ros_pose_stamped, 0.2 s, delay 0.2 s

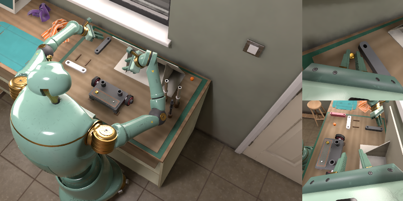R 529 -47 1030, -4 72 -70, 95 25 21, 38. L 752 324 833, 59 -49 -64, -64 -77 0, 17. Base. Camera -167 -631 2248, 41 25 -88, 52 -85 0
right_pose: {position: {x: 0.5291, y: -0.0473, z: 1.0305}, orientation: {x: -0.530, y: -0.753, z: -0.307, w: 0.240}}
right_gripper: {position: 0.0380}
left_pose: {position: {x: 0.7523, y: 0.3242, z: 0.8331}, orientation: {x: 0.852, y: -0.306, z: 0.399, w: 0.145}}
left_gripper: {position: 0.0169}
base: {forward: 0.0000, left: 0.0000, turn_left: 0.000}

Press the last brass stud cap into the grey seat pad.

right_pose: {position: {x: 0.5290, y: -0.0474, z: 1.0306}, orientation: {x: -0.530, y: -0.753, z: -0.307, w: 0.240}}
left_pose: {position: {x: 0.7517, y: 0.3232, z: 0.8659}, orientation: {x: 0.852, y: -0.307, z: 0.400, w: 0.144}}
left_gripper: {position: 0.0001}
base: {forward: 0.0000, left: -0.0001, turn_left: 0.000}
